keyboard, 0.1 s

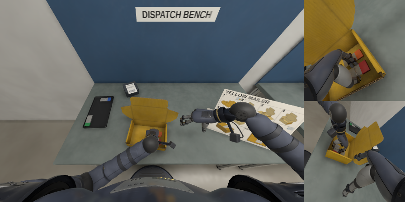R 216 504 228, -7 100 3, -94 -7 34, 96, tips 16 -12 123, 24 104 125, 6 106 125, -10 40 66, -21 39 60. L 19 676 207, -1 99 -12, -12 -12 -98, 30, tips 15 -23 124, 24 -68 125, 6 -68 125, -10 -42 56, -22 -41 51. Base. Head 0 52. Camera 706, 0 78 62, 100 0 0

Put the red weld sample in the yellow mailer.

L> f2 x14 thumb -1 16 5 index 1 -8 2 middle 1 -7 3 ring 0 0 1
